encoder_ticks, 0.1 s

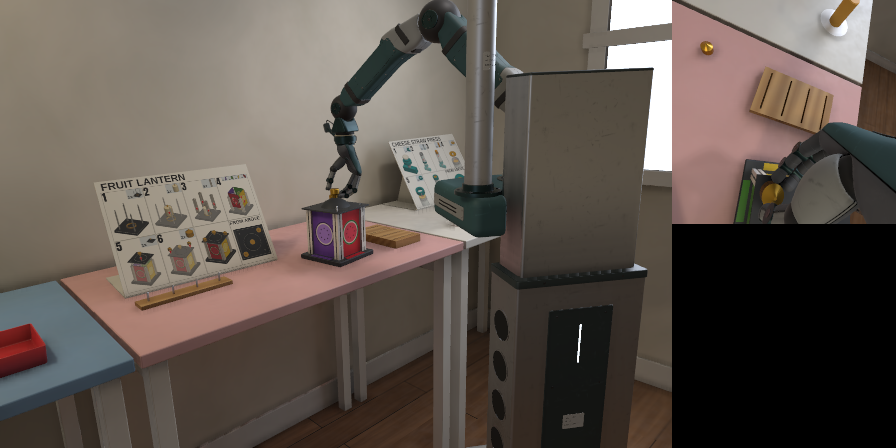R joints -42 36 93 52 124, 461 390 181, -8 59 -80, 11 -79 -60, 25, tips 16 28 124, 21 66 126, 4 69 126. Torso joints 691. Base. Camera -990 574 437, 96 -12 -24, -14 -99 -4
1568,2452,3107,2635,3464,25,16,28,124,21,66,126,4,69,126,691,0,0,2048

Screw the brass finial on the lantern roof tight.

1583,2473,3071,2645,3175,30,16,25,125,21,70,126,4,69,126,691,0,0,2048
